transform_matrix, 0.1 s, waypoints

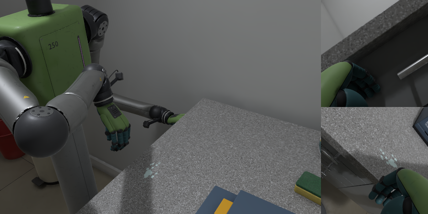R 302 -69 961, -29 -7 -96, 95 -13 -28, 26, tips 15 26 124, 21 67 125, 4 67 125, -12 68 121, -27 70 109. L 448 259 783, 79 -27 -55, -53 14 -83, 26, tips 15 -26 124, 21 -67 125, 4 -66 125, -13 -68 122, -28 -70 109. Camera 772 -654 1536, -39 76 -53, 90 43 -5
right matrix: 0.107 0.952 -0.286 0.302 0.988 -0.133 -0.073 -0.069 -0.108 -0.275 -0.955 0.961; gripper: 0.026; thumb: 0.015 0.026 0.124; index: 0.021 0.067 0.125; middle: 0.004 0.067 0.125; ring: -0.012 0.068 0.121; little: -0.027 0.070 0.109
left matrix: -0.306 -0.532 0.790 0.448 -0.952 0.142 -0.272 0.259 0.032 -0.835 -0.550 0.783; gripper: 0.026; thumb: 0.015 -0.026 0.124; index: 0.021 -0.067 0.125; middle: 0.004 -0.066 0.125; ring: -0.013 -0.068 0.122; little: -0.028 -0.070 0.109

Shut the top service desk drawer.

right thumb: 0.015 0.025 0.125; index: 0.021 0.067 0.126; little: -0.028 0.069 0.109
left matrix: -0.305 -0.537 0.787 0.430 -0.952 0.142 -0.272 0.261 0.034 -0.832 -0.554 0.783; gripper: 0.027; index: 0.021 -0.068 0.125; middle: 0.003 -0.070 0.126; little: -0.029 -0.070 0.109
